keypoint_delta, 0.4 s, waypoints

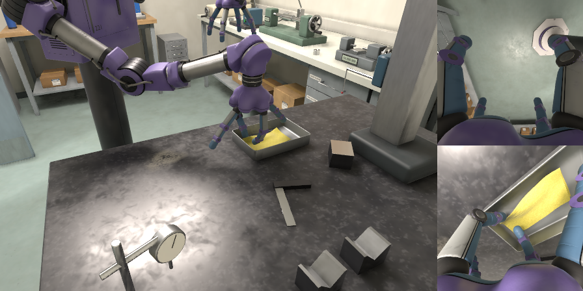R 92 491 837, 0 100 -1, 56 -1 -83, 30, tips 0 -25 179, 146 0 157, 0 24 179, -146 0 157. L 52 285 1430, 0 100 0, -39 0 -92, 195, tips 0 110 179, 110 0 179, 0 -110 179, -110 0 179. Camera 528, -1 53 85, 100 2 0

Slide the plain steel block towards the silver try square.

R501433500497499503502499496t500500500i499500501m500500500r500500500 L500500500
